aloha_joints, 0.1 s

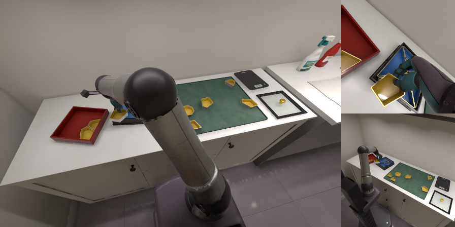R joints -41 34 -10 84 -14 42 44, 552 297 93, -18 0 -98, 98 -3 -18, 0, tips 15 39 124, 24 52 125, 7 52 125, -10 43 55, -22 42 51. Torso joints 671. Base. Camera 17 138 651, 62 -15 -77, -23 -97 0
[-0.719, 0.586, -0.177, 1.467, -0.248, 0.729, 0.770, 0.00, 0.015, 0.039, 0.124, 0.024, 0.052, 0.125, 0.007, 0.052, 0.125, -0.010, 0.043, 0.055, -0.022, 0.042, 0.051, 0.671, 0.000, 0.000, 0.000]

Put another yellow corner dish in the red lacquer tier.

[-0.759, 0.649, -0.146, 1.359, -0.247, 0.767, 0.764, 0.00, 0.017, 0.059, 0.116, 0.021, 0.043, 0.121, 0.006, 0.042, 0.120, -0.010, 0.043, 0.056, -0.022, 0.042, 0.051, 0.671, 0.000, 0.000, 0.000]
